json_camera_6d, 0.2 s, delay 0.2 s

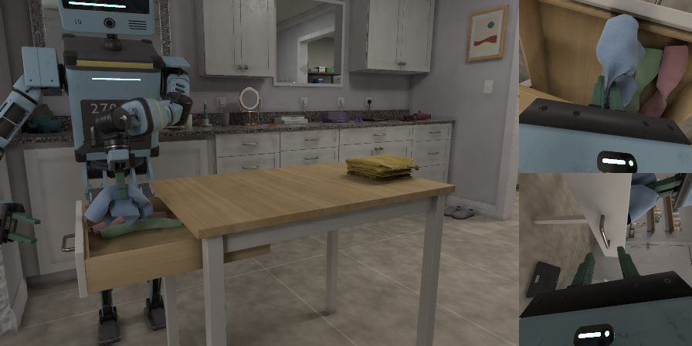R -617 157 947, 96 22 -19, 22 -97 -5, 42. L -384 61 973, 12 99 -1, -44 6 89, 6. Base. Camera 1017, -1 -98 -18
{"right": {"position": [-0.617, 0.157, 0.947], "rotation": [0.196, -0.009, 0.981, 0.217, -0.975, -0.052], "gripper": 0.042}, "left": {"position": [-0.384, 0.061, 0.973], "rotation": [-0.887, 0.104, -0.449, -0.445, 0.064, 0.893], "gripper": 0.006}, "base": [0.000, 0.000, 0.000]}

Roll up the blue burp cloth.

{"right": {"position": [-0.617, 0.157, 0.947], "rotation": [0.196, -0.009, 0.981, 0.217, -0.975, -0.052], "gripper": 0.042}, "left": {"position": [-0.385, 0.021, 0.971], "rotation": [-0.889, 0.101, -0.446, -0.446, 0.026, 0.895], "gripper": 0.007}, "base": [0.000, 0.000, 0.000]}
